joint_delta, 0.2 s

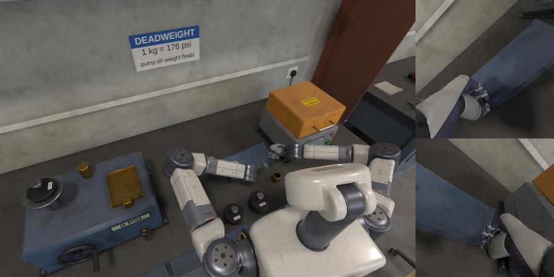R joints 86 56 -107 110 40 -52 73, 574 -235 894, 5 1 -100, 100 5 5, 0, tips 16 47 119, 20 54 123, 4 58 123, -13 57 122, -28 59 109. L joints 94 14 -117 109 45 -79 117, 518 7 894, 6 1 -100, -99 -16 -6, 0, tips 16 -43 121, 20 -56 124, 4 -56 123, -13 -56 122, -28 -58 109. Torso joints 707. Base. Camera -92 311 1854, 68 -18 -72, -24 -97 1

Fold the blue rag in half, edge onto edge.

R498501500502497500502500t502512494i500490496m500496499r500499500l500499500 L497499499501499499502500t503482492i500513496m500505498r500502500l500502500 B500500500
